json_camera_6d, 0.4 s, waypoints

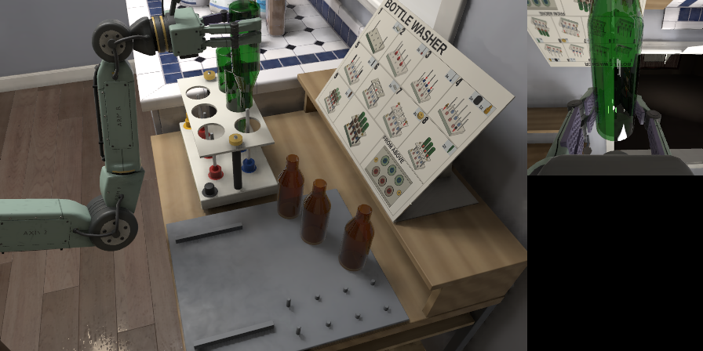R -31 -288 816, 96 -20 21, -29 -67 68, 56. Base. Camera 1582, 1 -71 -70
{"arm": {"position": [-0.031, -0.288, 0.816], "rotation": [-0.008, 0.711, 0.703, -0.294, -0.673, 0.678], "gripper": 0.056}, "base": [0.000, 0.000, 0.000]}

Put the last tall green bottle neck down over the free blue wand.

{"arm": {"position": [-0.031, -0.213, 0.890], "rotation": [0.000, 0.712, 0.702, -0.294, -0.671, 0.681], "gripper": 0.046}, "base": [0.000, 0.000, 0.000]}
